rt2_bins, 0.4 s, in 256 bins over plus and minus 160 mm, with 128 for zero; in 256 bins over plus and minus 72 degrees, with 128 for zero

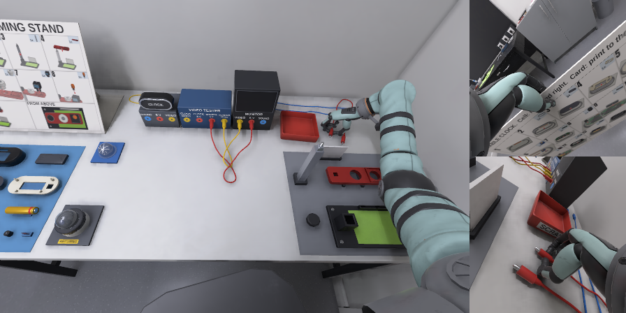R 525 -475 797, -8 7 -99, 66 75 0, 2, tips 15 28 90, 16 48 91, 5 37 55. L -128 631 767, 0 -1 -100, 0 -100 1, 0, tips 12 -38 104, 17 -48 105, 5 -48 105. Base. Head -14 46. Camera 154 -20 1319, 55 -17 -82, -24 -97 4

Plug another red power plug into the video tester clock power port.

0 128 128 133 128 128 128 255 128 128 128 128 128 128 128 128 127 128 128 128 128 128 128 255 128 128 128 128 128 128 128 128 128 128 128 128 128 128
